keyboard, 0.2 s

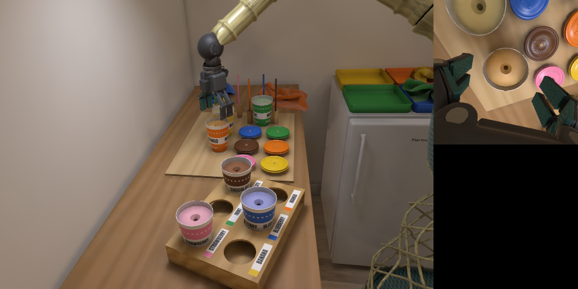R -40 473 1071, 0 100 0, 63 0 -78, 104. Camera 1438, -4 49 87, 100 8 0

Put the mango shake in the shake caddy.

> d1 f2
